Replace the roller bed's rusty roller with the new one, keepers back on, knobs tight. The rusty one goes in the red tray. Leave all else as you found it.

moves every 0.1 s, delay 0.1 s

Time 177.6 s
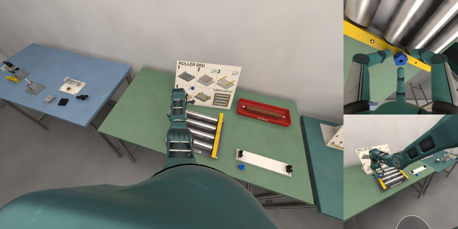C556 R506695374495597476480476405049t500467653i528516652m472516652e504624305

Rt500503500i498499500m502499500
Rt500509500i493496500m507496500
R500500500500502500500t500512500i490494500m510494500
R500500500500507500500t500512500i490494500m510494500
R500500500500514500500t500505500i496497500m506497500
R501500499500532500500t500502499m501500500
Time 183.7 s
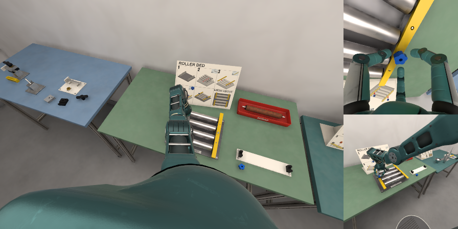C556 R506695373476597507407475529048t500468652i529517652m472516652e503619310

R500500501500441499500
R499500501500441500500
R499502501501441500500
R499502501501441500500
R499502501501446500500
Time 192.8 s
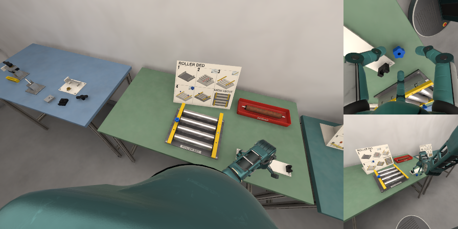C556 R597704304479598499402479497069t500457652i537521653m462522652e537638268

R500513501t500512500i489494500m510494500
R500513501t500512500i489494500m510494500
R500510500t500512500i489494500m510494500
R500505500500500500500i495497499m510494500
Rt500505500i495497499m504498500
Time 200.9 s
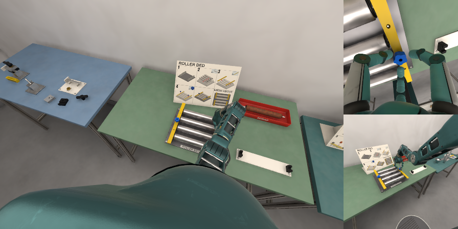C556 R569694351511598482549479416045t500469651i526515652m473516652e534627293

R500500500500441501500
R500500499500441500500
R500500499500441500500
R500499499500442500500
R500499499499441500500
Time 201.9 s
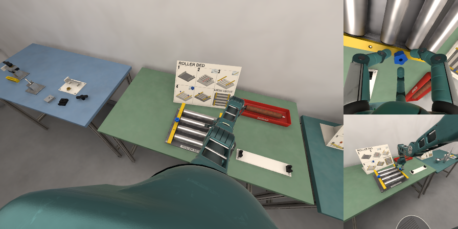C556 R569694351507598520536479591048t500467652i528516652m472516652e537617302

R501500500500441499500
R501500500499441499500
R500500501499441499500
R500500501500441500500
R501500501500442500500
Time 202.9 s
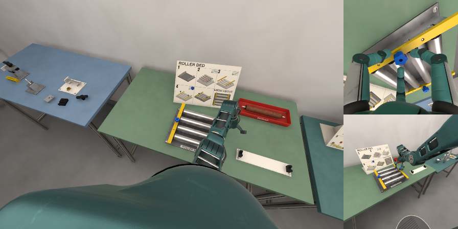C556 R569694352479598494407478471048t500467652i528516652m472516652e531628294

R501501501501466499500
R501500500501488499500
hold
hold
R499500499499501501500t500503500i498499500m502499500
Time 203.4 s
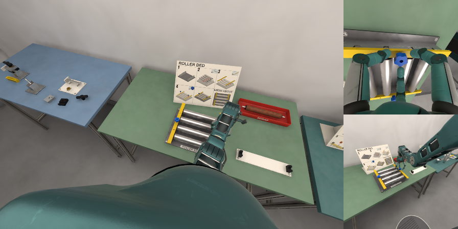C556 R569695352486598485434480428048t500467652i528516652m472516652e531629292

R499500499499502501500t500508500i494496500m507496500
R500500500500507500500t500512500i490494500m510494500
R500500500500515500500t500512500i490494500m510494500
R500500499500532500500t500503499i496498499m504497499
R500500498499549500500t500514493i483490491m518490490
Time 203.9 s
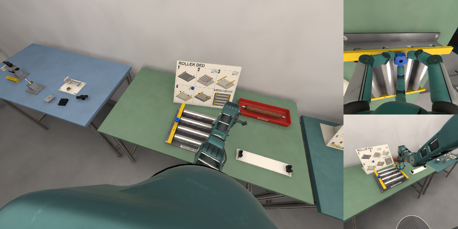C556 R569695352484598487426479436030t500477653i520512652m480512653e531629292

R500501497499558500500t500527483i469482476m533481475
R500500498500560500500t500535477i462478467m540477465
R499499498500559500500
R499499499499559500500t500532479
R499499499499558500500
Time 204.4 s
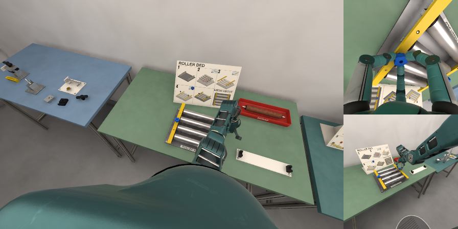C556 R569695351480598507408479531025t500480651i517510650m481511651e531626296

R498498499500559500500t500531480
R498498500500559500500
R498498500499559501500
R499498500500558501500
R499498501500559500500
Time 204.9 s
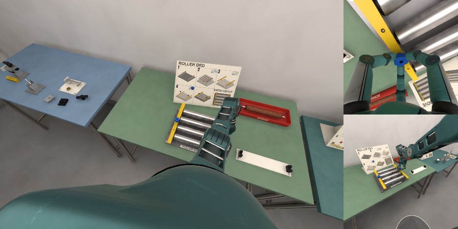C556 R569695351497598521488479597025t500480650i518510650m481511651e535619301

R499498501500559500500
R499498501500559500500
R500498501501559501500
R500498501501559500500
R500498501500559500500
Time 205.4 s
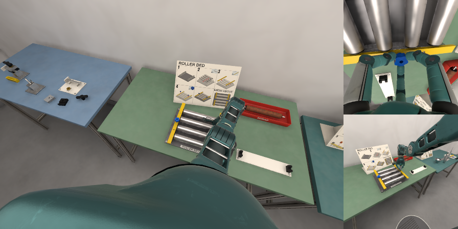C556 R568695351517598511582480554025t500480650i518510650m481511651e538617301

R501498501501559500500
R501499501501559500500
R501498501501559500500
R502498500500559499500
R502499500500559499500
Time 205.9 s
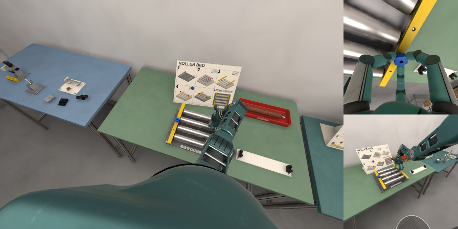C556 R568695351517598489584480450025t500480650i518510650m481511651e537623295

R502498500500559499500
R502498499500559499500
R502498499500559498500
R501498498500555498500
R501498499500534498500
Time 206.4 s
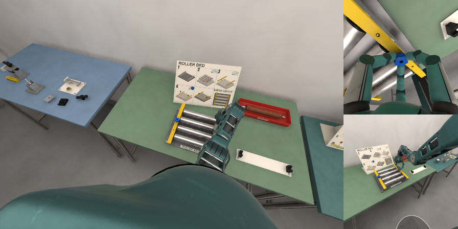C556 R569695351497598479492478403025t500480650i518510650m481511651e533628292

hold
R500498499500501499500
hold
hold
Rt500531481i462479468m539477465
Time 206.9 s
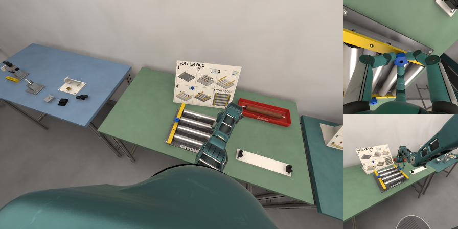C556 R569695352491598481464479409025t500480650i518510650m481511651e532629291

hold
R500497499
hold
R499496499
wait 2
Rt500524487i470483478m532481476
R500497499500499500500t500509496i488494494m512493494
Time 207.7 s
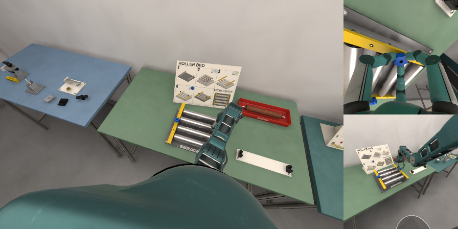C556 R569695351492598481464479409025t500480650i518510651m481511651e531629291

R499497499500495500500t500499500i500500501m500500501
R499497499500488500500t500499500i501501500m499500500
R499497499500469500500t500499500i501501500m499501500
R498498499499451500500t500499499i501501499m499501499
R498499499499443500500t500496500i505503500m495503500
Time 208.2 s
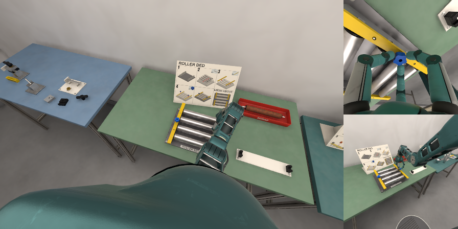C556 R569694352499598479497479402031t500476652i520511651m479512652e532629291

R498499499500440500500t500492500i508505500m493504500
R499499499501440501500t500491501i507504501
R500499499500441501500t500495501
R500499499500441501500
R500500499500441500500
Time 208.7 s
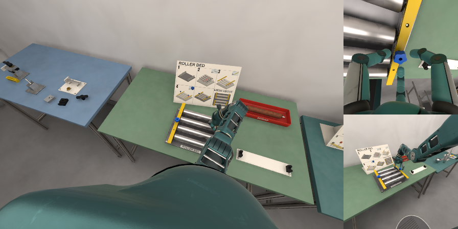C556 R569694351519598490587479455047t500467652i527516652m473516652e536624295

R500500499500442500500m499501500
R500499499500442500500
R500500499500441500500
R501500499499441500500
R501500499499441500500
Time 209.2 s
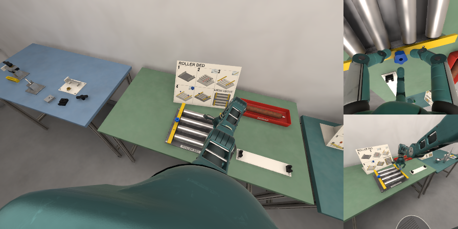C556 R569694351517598513579479558048t500467652i528516652m472516652e538619300

R501499500500441500500
R500500500500441500500
R500500500500441500500
R501500501500441500500
R501499501500441499500
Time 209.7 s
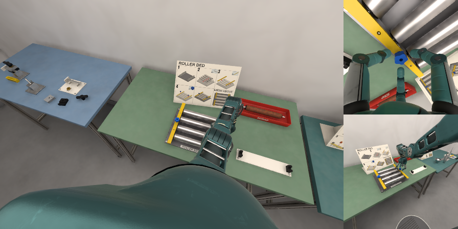C556 R569694351495598521482478596048t500467652i528516652m472516652e536619301

R500500501500441499500
R500500501500441500500
R500500501500441500500
R500500501500441499500
R500501501501441499500
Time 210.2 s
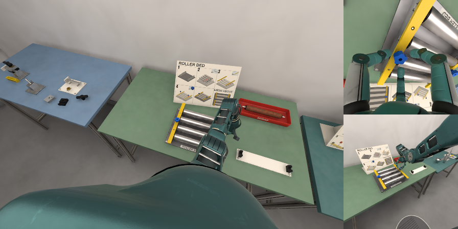C556 R569694351479598505406478526048t500467652i528516652m472516652e532624297

R500502500501441500500
R500502500500442500500
R500501501500446500500
R500500501501466500500
R500500500501488500500
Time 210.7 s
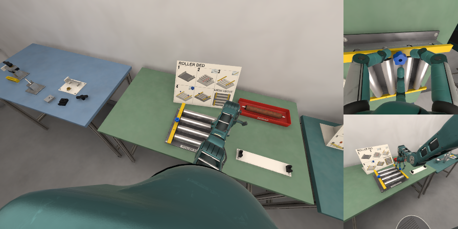C556 R569694352485598485430478431048t500467652i528516652m472516652e531628293

R500501499
hold
Rt500503500i498499500m501499500
Rt500508500i493496500m506496500
R500501500500502499500t500512500i490494500m509495500
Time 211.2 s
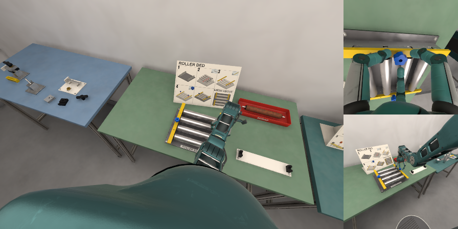C556 R569695352485598485434479428047t500469652i527516652m472516652e531629292

R500501500500507499500t500512500i490494500m510494500
R500501499500514500500t500505500i496498500m509495500
R500501498500532501500t500499499i501500500m504498500
R500501497500550500500t500515493i483490491m516491491
R500501498499557500500t500528485i468482478m530483479
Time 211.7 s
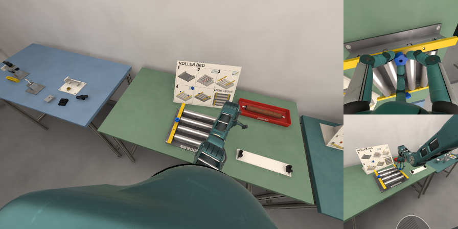C556 R569695351481598491412479457030t500476653i520511653m480511653e531629292

R501500499499559500500t500538476i460477465m540477465
R500499499500559500500m540477465
R500499499500559500500m540477464
R500499499500559500500
R500499499500559500500m540476464
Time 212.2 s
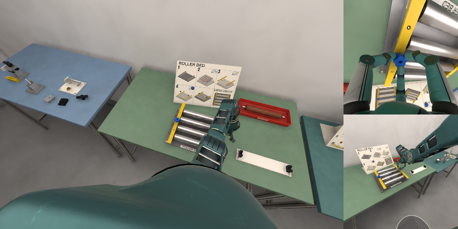C556 R569695351484598513423479560024t500479652i516509651m481511652e532625297

R500499499500559501500
R500499499500559501500
R500499499500559501500
R500499499501559501500
R500499499501559501500
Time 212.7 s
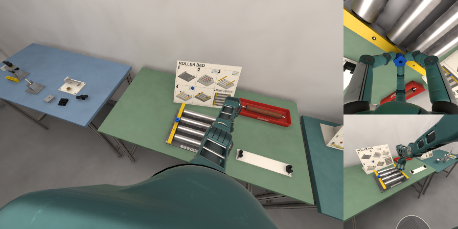C556 R569695351505598520519479596024t500479652i516509651m481511652e536618301

R500499499501560501500
R500499500501560501500
R500499500501560501500
R500499499502559500500i462478467m540476464
R500499499502559500500m539476464
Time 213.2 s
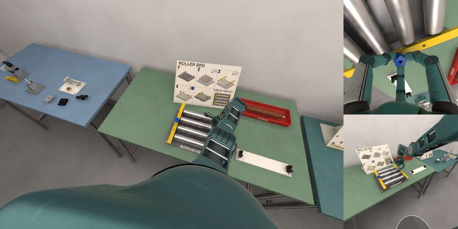C556 R569695351520598504595479525024t500479652i516509651m481511652e538617300

R500499499501560500500m539476464
R500499499501560500500m539475464
R500499499501560500500m539475464
R500499499501560499500m539475464
R500499499501560499500m539475464
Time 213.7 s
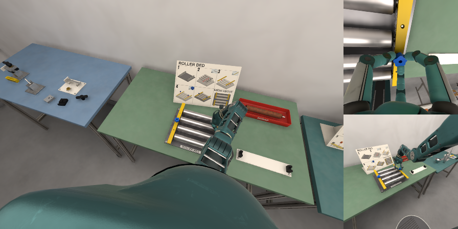C556 R569695351513598483564479426024t500478652i516509651m481511652e536624294

R500499499501559499500m539475464
R500499499500559499500i463477467m539475464
R500499499500555499500i463477467m539475464
R500499500501534499500i463477467m539475463
R499499500501512499500i463477467m539475463
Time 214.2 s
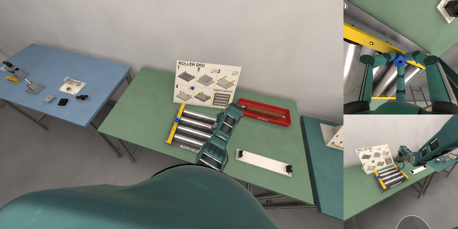C556 R569695351492598480468479408024t500479652i516509651m481511652e532629291

Ri463477467m539475463
Ri463477468m539475464
Rt500528485i470482478m532479476
Rt500510496i489493494m512492494
R499499501499498500500t500499500i500500501m500500501
R499499501499494500500t500499500i501500500m499501500
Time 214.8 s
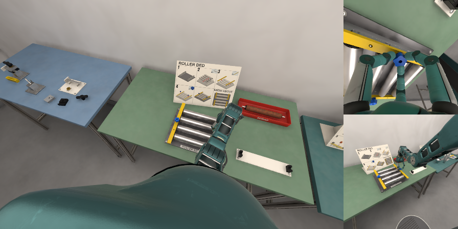C556 R569695351492598481464480409026t500477652i517510651m481511652e531629291

R499499501500487500500t500499500i501501500m499501500
R499499500500469500500t500499499i501501499m498501499
R498499500500451500500t500495499i505503499m495503499
R498498500500443500500t500491500i510506500m493504500
R499498500500441500500i510506500
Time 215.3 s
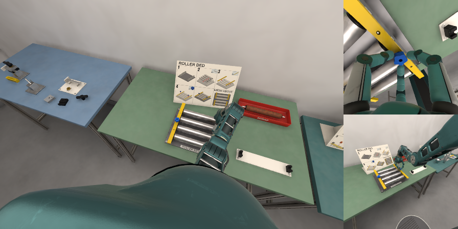C556 R568695351504598479518479404036t500473652i522512652m477513652e533628291

R500499499500441500500t500496501i506504501
R500500499500441501500i502501500
R500499499500441501500t500501500m499501500
R500499499500441500500
R500500499500441500500
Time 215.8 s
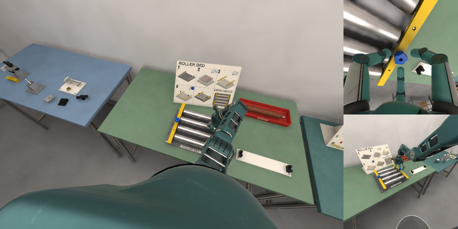C556 R569694351520598495594479475049t500467653i529517652m472516652e537623295

R500500499499441500500
R501500499499441500500
R501499499500441500500
R501499499500442500500
R500500500499441500500
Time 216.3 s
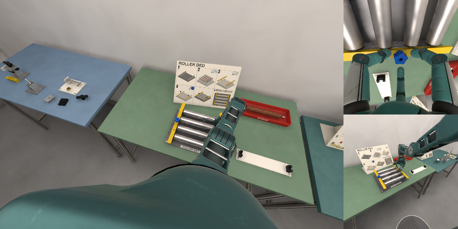C556 R569694351514598516564479574049t500467652i529517652m472516652e538618301

R500500500499441500500
R501500500500441500500
R501500500500441499500
R501500501500442499500
R500500501500441500500
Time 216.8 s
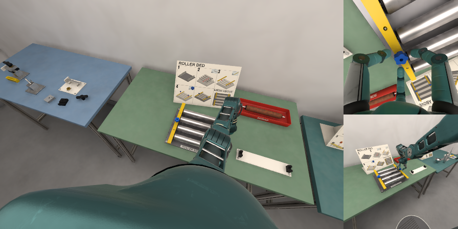C556 R569694351492598519461479590049t500467652i529517652m472516652e535620301

R500499501500441500500
R500500501500441499500
R500500501500441499500
R500501501500441500500
R500502501501441500500
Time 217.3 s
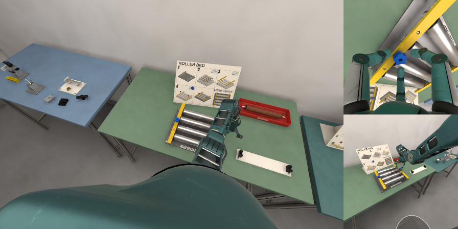C556 R569694351479598500402479504049t500467652i529517652m472516652e531626296

R500502501501442500500
R499502500500446500500
R500501501501466499500
R501500500501488499500
hold
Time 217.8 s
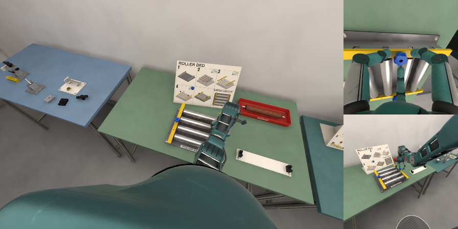C556 R569695352486598485433480429049t500467652i529517652m472516652e531629292

hold
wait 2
R500501500
R499502500
hold
hold
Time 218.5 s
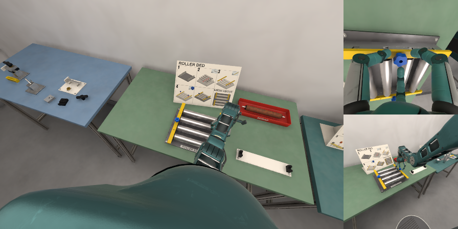C556 R569695352486598485433480428049t500467652i529517652m472516652e531629292

R500500500
hold
Rt500505500i496498500m504498500
R501499501500500501500t500511500i491495500m509495500
R501499501500503501500t500512500i491495500m510494500
R501499500500509500500t500511500i490494500m510494500
R500500499500523500500t500502500i496498500m504498500
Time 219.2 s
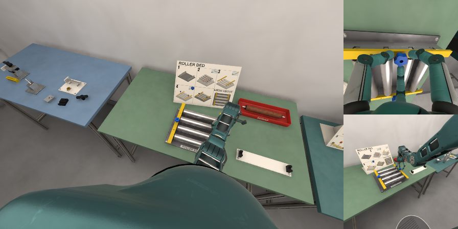C556 R569695352485598485432479430033t500476653i523513652m478512652e531629292

R500500498499542500500t500502499i499500500m502499499
R500500498499554500500t500515493i484491491m518490490
R500501498500558500500t500528484i470483479m532482477
R500500499500559500500t500536476i461478467m541476465
R499499499499560500500t500536476i462478467m541476464
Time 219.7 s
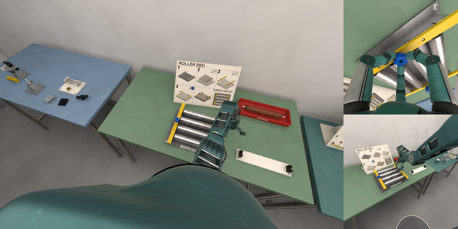C556 R569696351479598500402479498026t500479652i518510651m481511652e531627295

R499499500499559500500m541476464
R499499500500559500500m541476463
R499499500500559500500
R499499501500559501500
R500499501500559501500
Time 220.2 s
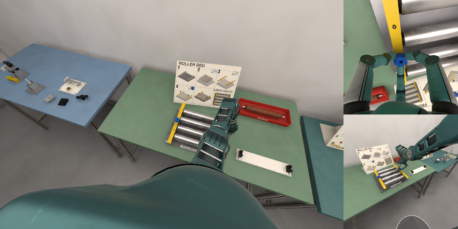C556 R569696351491598518456480587025t500480652i517510651m481511652e534621300

R500499501501559501500
R500499501501559501500
R500499502501559501500
R500499502501559501500
R501499502502559500500
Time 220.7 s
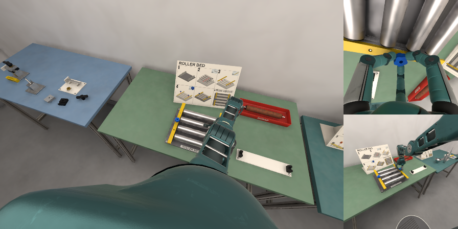C556 R569696351513598516559480579025t500480652i517510651m481511652e538615303

R501499502502560500500
R501499501501560500500
R502499501501560500500
R502499501502560500500
R502499501502559499500
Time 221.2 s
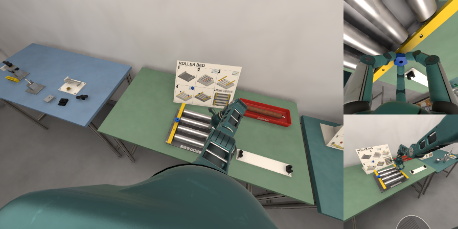C556 R569696351520598494596479482025t500479652i517510651m481511652e538620298

R502499500501559499500
R502499500501560499500
R502499500501559499500
R502499499501559499500
R501499499500559499500
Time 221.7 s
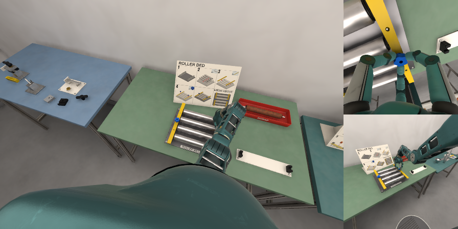C556 R569696351504598479526479406025t500479652i517510651m481511652e534627292

R501499500500546499500i463479469m541475463
R500498500500523499500
hold
R500499500500500499500t500532480i466481473m538477467
Rt500535477i463479469m541475462
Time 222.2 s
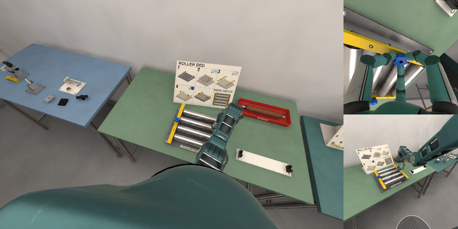C556 R569696352491598481463479409025t500480652i517510651m481511652e532629291

Rt500531482i468482476m537477470
Rt500526486i473485483m532480477
Rm532480477
R500498501i473485482m532480476
Rm532480476
Rm532480476
Rm532480476
Rm532480476
Rt500520490i479488488m525484484
Rt500507497i492496497m509494496
R500498500500499500500t500499500i501500500m499500500
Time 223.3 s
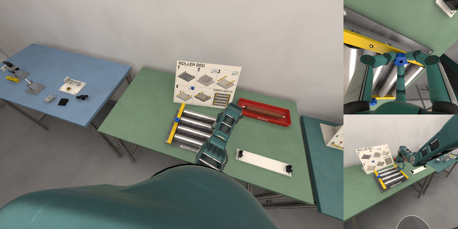C556 R569696352492598481464479409025t500479652i518510651m481511652e532629292

R500498501500495500500t500499500
R499499501500487500500t500499500i501501500m499501500
R499498500499469500500t500498499i501501499m499501499
R498498499499451500500t500494499i504502499m496503499
R498499499500442501500t500490500i508505500m493504500
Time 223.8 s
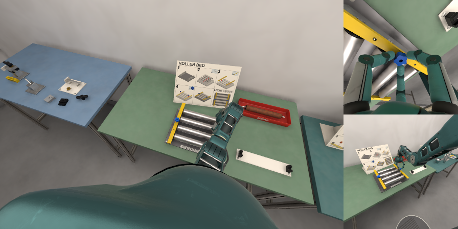C556 R569695352500598479497479402032t500476652i520512652m479512652e532628292

R499499499500441501500t500492501
R500499499500441500500t500496501i505503501
R500500499501441500500
R499500499500441501500
R500499499500441501500
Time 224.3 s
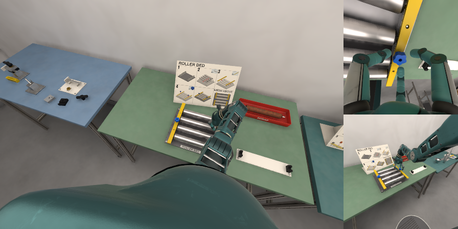C556 R569695352519598491586479454048t500467653i528516652m472516652e536624295

R500500499500441500500
R500500499500441500500
R500499499499441500500
R500500499499441500500
R500500499500441500500
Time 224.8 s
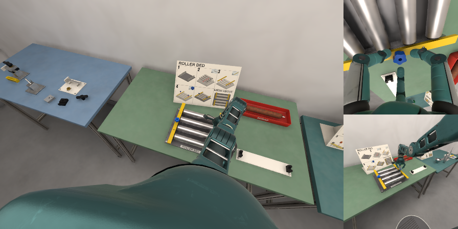C556 R569695351517598513579479558048t500468653i528516652m472516652e538617301

R501499500500441500500
R501499500500441500500
R501500500500441500500
R501501500500441499500
R500500501500441499500
